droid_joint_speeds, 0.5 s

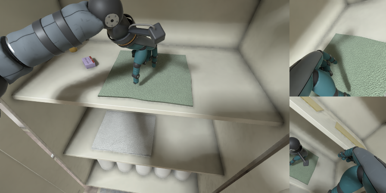R joints 169 16 -87 75 107 -109 62, 291 -35 1314, 32 -8 -94, 94 -6 33, 96, tips 15 -12 123, 21 106 124, 4 106 125, -13 107 122, -28 104 102. L joints 100 35 -78 93 79 -75 32, 519 59 988, 2 -1 -100, -89 46 -2, 58, tips 16 3 124, 15 -96 126, 6 -44 74, -10 -40 66, -21 -39 60. Torso joints 618. Camera 134 11 1262, 70 9 -71, 13 -99 0

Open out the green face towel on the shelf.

[0.00, 0.00, 0.00, 0.01, 0.00, 0.00, 0.01, 0.00, 0.000, 0.000, 0.000, 0.000, 0.000, 0.000, 0.000, 0.000, 0.000, 0.000, 0.000, 0.000, 0.000, 0.000, 0.000, -0.05, 0.06, -0.08, 0.17, -0.03, 0.08, 0.07, 0.40, 0.000, 0.000, 0.000, 0.000, 0.000, 0.000, 0.000, 0.000, 0.000, 0.000, 0.000, 0.000, 0.000, 0.000, 0.000, 0.002]
